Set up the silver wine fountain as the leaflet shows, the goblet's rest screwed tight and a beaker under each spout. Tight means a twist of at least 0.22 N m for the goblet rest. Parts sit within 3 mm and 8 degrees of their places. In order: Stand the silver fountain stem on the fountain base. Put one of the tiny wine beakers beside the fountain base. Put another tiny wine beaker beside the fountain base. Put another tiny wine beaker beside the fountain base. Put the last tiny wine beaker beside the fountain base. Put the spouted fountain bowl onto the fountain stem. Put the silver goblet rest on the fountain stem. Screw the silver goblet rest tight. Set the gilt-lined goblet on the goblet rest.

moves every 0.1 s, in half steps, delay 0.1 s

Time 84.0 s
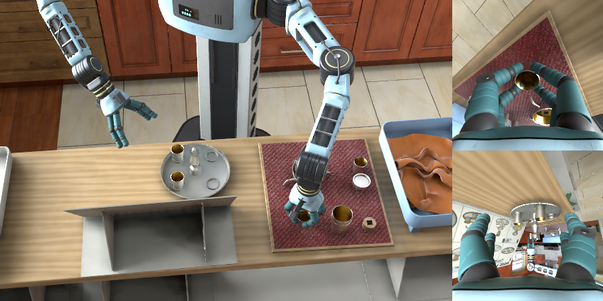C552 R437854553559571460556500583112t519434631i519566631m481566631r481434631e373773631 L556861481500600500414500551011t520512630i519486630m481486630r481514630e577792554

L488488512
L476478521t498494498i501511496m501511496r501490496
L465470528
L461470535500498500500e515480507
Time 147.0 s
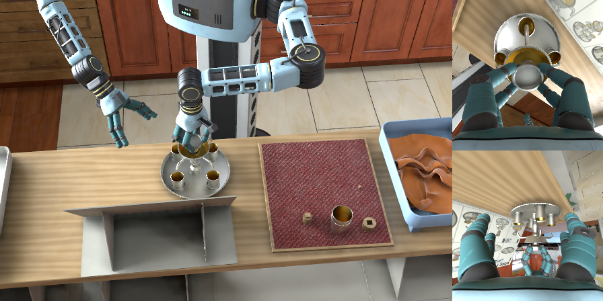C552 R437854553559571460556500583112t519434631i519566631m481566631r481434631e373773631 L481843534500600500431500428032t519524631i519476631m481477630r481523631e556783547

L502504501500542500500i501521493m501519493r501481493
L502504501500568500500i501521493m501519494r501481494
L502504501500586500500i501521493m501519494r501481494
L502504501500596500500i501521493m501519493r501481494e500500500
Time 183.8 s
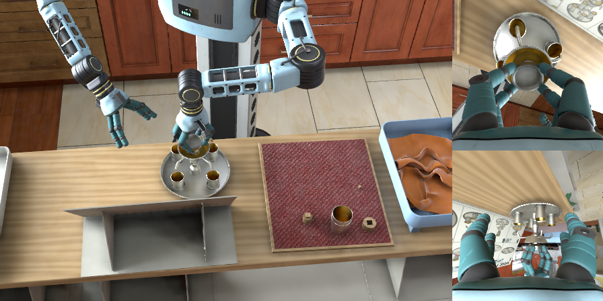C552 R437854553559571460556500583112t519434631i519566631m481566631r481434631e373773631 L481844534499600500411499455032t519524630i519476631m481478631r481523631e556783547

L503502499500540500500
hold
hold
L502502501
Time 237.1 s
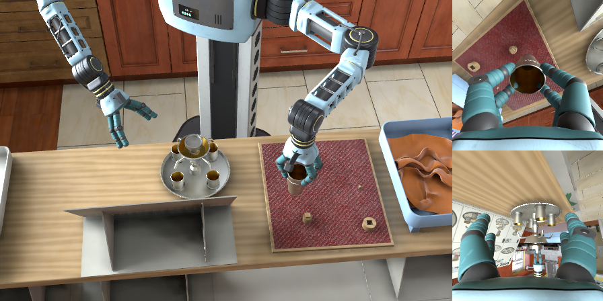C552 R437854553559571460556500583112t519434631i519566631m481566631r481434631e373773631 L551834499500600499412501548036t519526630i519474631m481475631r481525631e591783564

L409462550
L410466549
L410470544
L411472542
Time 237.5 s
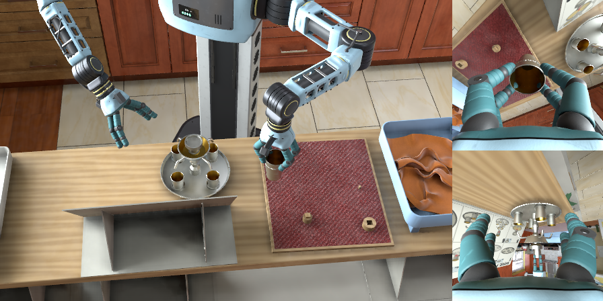C552 R437854553559571460556500583112t519434631i519566631m481566631r481434631e373773631 L535828507500600499412501548036t519526630i519474631m481475631r481525631e588781562

L410472544
L412472545e457482474
L412474545e453480474
L412474545e450480475
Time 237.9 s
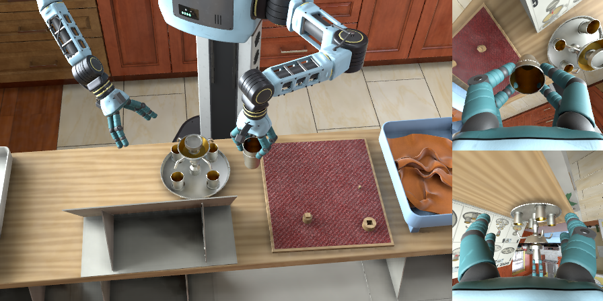C552 R437854553559571460556500583112t519434631i519566631m481566631r481434631e373773631 L522824513500600500412500548036t519526630i519474631m481475631r481525631e582779558

L412476545e447482475
L420482540e446484477
L428490538
L436498536
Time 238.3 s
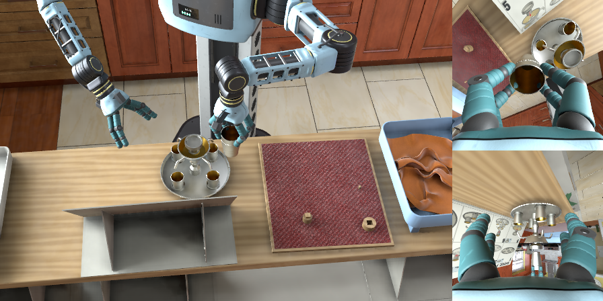C552 R437854553559571460556500583112t519434631i519566631m481566631r481434631e373773631 L507820520500600500412500548036t519526630i519474631m481475631r481525631e574776553

L439500536
L441500537
L442500535
L442500535
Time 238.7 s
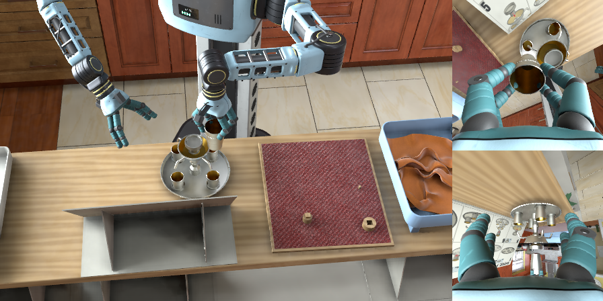C552 R437854553559571460556500583112t519434631i519566631m481566631r481434631e373773631 L495820526500600500412500548036t519526630i519474631m481475631r481525631e567774551

L443500533
L453502528
L463506522
L473508518
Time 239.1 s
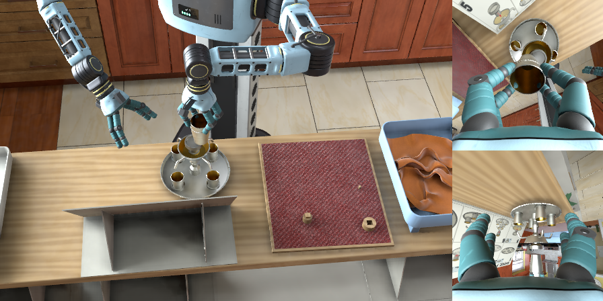C552 R437854553559571460556500583112t519434631i519566631m481566631r481434631e373773631 L485820531500600500412500548036t519526630i519474631m481475631r481525631e559774549

L476510516
L486516512
L493518508
L500516504
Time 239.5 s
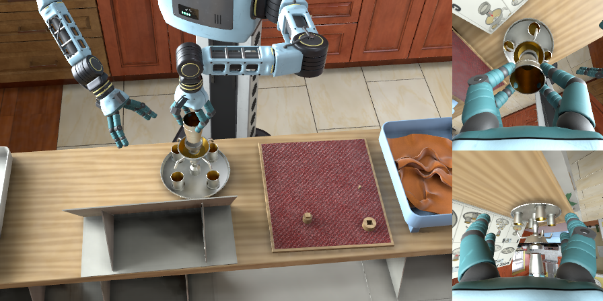C552 R437854553559571460556500583112t519434631i519566631m481566631r481434631e373773631 L481822534500600500412500548036t519526630i519474631m481475631r481525631e556774548

hold
L502502501
hold
hold
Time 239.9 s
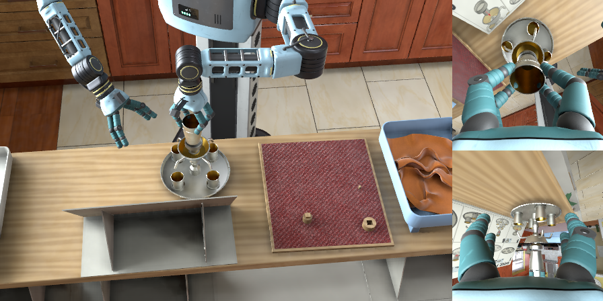C552 R437854553559571460556500583112t519434631i519566631m481566631r481434631e373773631 L481824534500600500412500548036t519526630i519474631m481475631r481525631e556775548

hold
hold
hold
L504500500
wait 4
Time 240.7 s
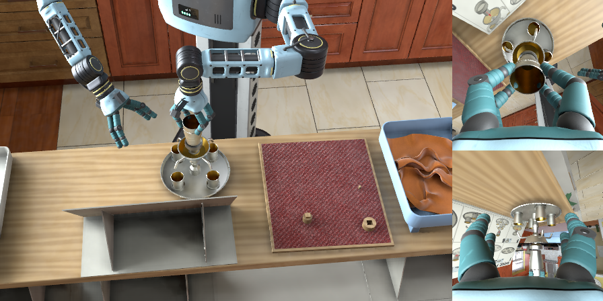C552 R437854553559571460556500583112t519434631i519566631m481566631r481434631e373773631 L481824534500600500412500548036t519526630i519474631m481475631r481525631e556775548

L502500504
L504504505
L504506505
L502506504
L501506503
L501506503
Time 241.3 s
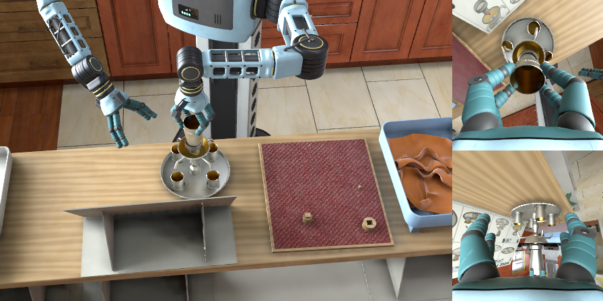C552 R437854553559571460556500583112t519434631i519566631m481566631r481434631e373773631 L481825534500600500412500548036t519526630i519474631m481475631r481525631e556776548

hold
hold
hold
hold
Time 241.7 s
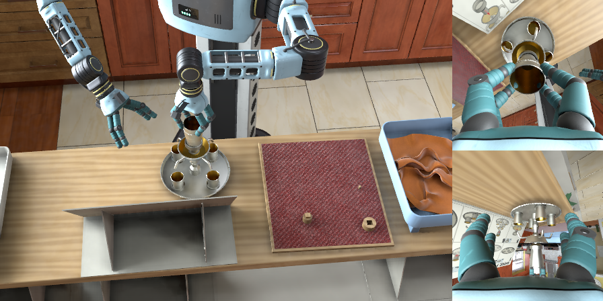C552 R437854553559571460556500583112t519434631i519566631m481566631r481434631e373773631 L481826534500600500412500548036t519526630i519474631m481475631r481525631e556776548

L501502503
L501504503
L501506503
L501506503
L501506503
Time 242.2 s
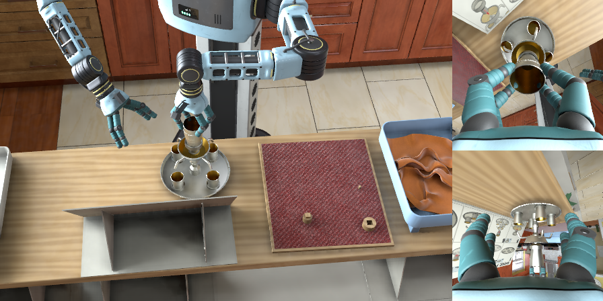C552 R437854553559571460556500583112t519434631i519566631m481566631r481434631e373773631 L481827534500600500412500548036t519526630i519474631m481475631r481525631e556776548

L501506503
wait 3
Lt500496499i500509498m500508498r500492498
Lt500501500i500501500m500499500r500501500
Lt500502500i500498500m500498500r500502500
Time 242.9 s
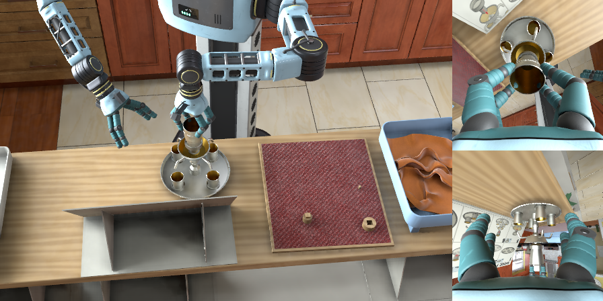C552 R437854553559571460556500583112t519434631i519566631m481566631r481434631e373773631 L481828534500600500412500548036t519526630i519474631m481475631r481525631e556777548

Lt500504500i500496500m500496500r500504500
Lt500510500i500489500m500488500r500511500
Lt500512501i500488500m500487500r500512500
Lt500507501i500492500m500491500r500509500
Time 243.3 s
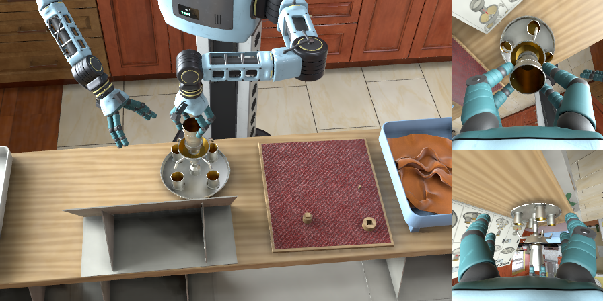C552 R437854553559571460556500583112t519434631i519566631m481566631r481434631e373773631 L481828534500600500412500548046t519531630i519469631m481470631r481529631e556777548

Lr500504500
hold
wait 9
L502492501
L502482501e501486503
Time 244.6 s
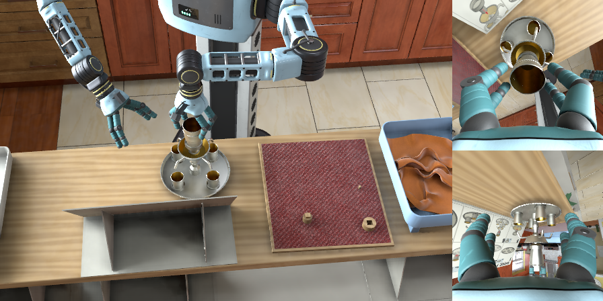C552 R437854553559571460556500583112t519434631i519566631m481566631r481434631e373773631 L481828534500600500412500548060t519538631i519462631m481462631r481538631e556777548

L502472501
L501468503
L501466503
L501466503
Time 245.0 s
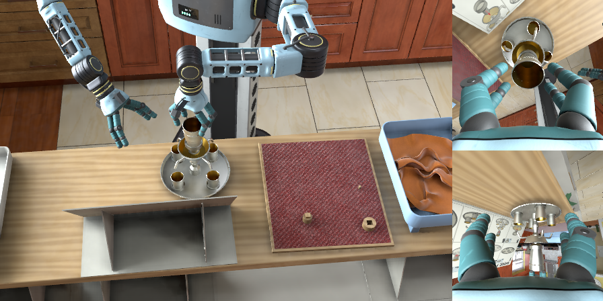C552 R437854553559571460556500583112t519434631i519566631m481566631r481434631e373773631 L481824534500600500412500548060t519538631i519462631m481462631r481538631e556774548

L502464501
L502464501
L502470501
hold
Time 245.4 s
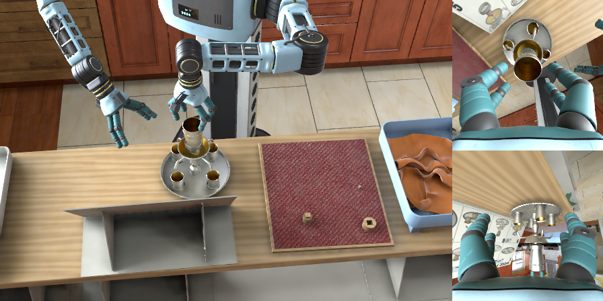C552 R437854553559571460556500583112t519434631i519566631m481566631r481434631e373773631 L481818534500600500412500548060t519538631i519462631m481462631r481538631e556772549

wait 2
L502498501
hold
R501498503 L502496504t500506500i500494500m500494500r500506500
R494490510 L510482511t500518500i500482500m500482500r500518500
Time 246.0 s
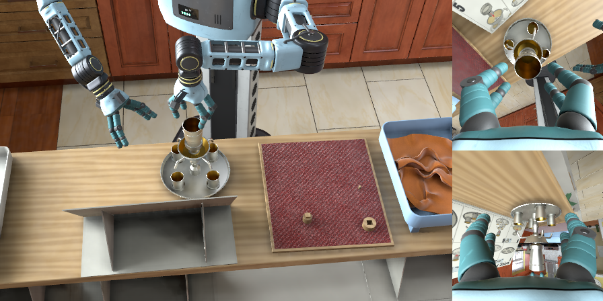C552 R437854553559571460556500583112t519434631i519566631m481566631r481434631e373773631 L481817534500600500412500548061t519538631i519462631m481462631r481538631e556771549

R487480518 L519468523t500525500i500473500m500473500r500527500
R481470524 L534464537r500523500
R480468525 L545472550t500512499
R480468525 L550480556
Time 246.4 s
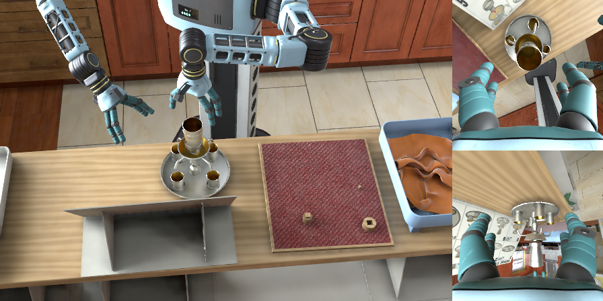C552 R434851556559570460556500583112t519434631i519566631m481566631r481434631e372772634 L484812538500600500412500548110t519563631i519437632m481437631r481563631e558770549

R480468525 L552484557
R480468525 L552484557
R480470525 L552484557
R480470525 L551484559
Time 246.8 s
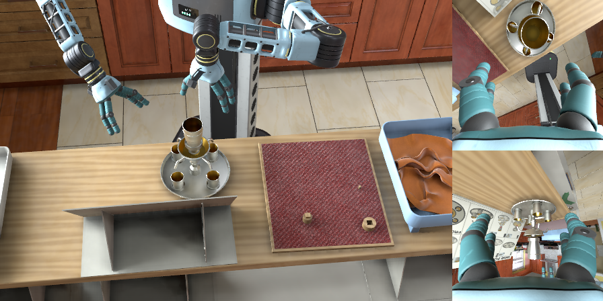C552 R431846559559571460556500583112t519434631i519566631m481566631r481434631e370770642 L491810546499600499412500548112t519566631i519434631m481434631r481566631e566770552

R480470525 L552484557
R479468527e496496542 L553484560e545494522
R480470525 L550486556
R487478518 L538490542
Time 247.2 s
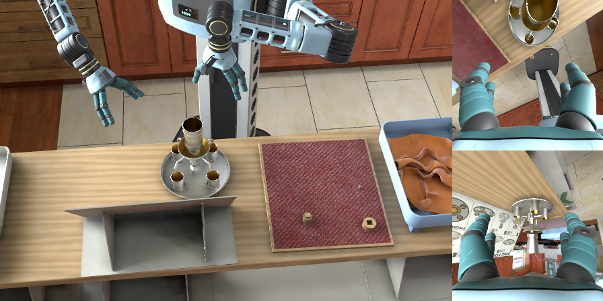C552 R428841563559570460556500583112t519434631i519566631m481566631r481434631e369770649 L499807555499600499412500548112t519566631i519434631m481434631r481566631e574769555

R494488510
hold
hold
hold
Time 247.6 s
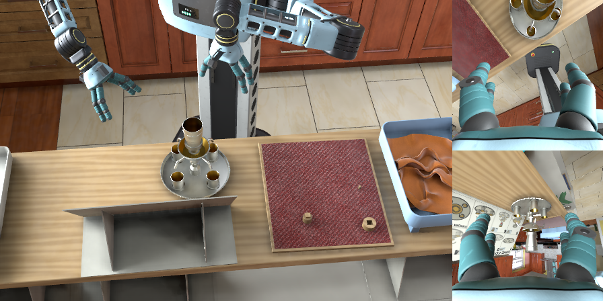C552 R426839565559571460556500583112t519434631i519566631m481566631r481434631e368770653 L504806560500600500412500548112t519566631i519434631m481434631r481566631e578769557

hold
hold
hold
hold
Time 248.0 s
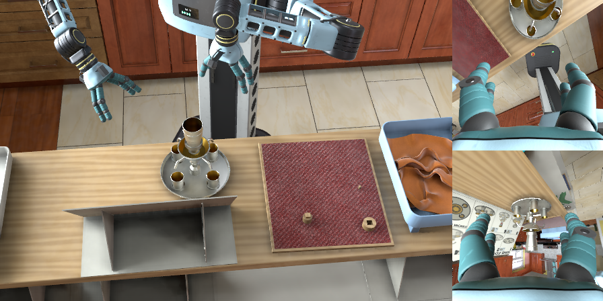C552 R426839565559571460556500583112t519434631i519566631m481566631r481434631e368770653 L504806560500600500412500548112t519566631i519434631m481434631r481566631e578769557

hold
hold
hold
hold
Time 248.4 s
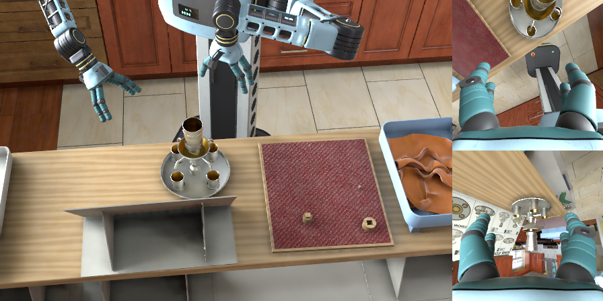C552 R426839565559571460556500583112t519434631i519566631m481566631r481434631e368770653 L504806560500600500412500548112t519566631i519434631m481434631r481566631e578769557

done
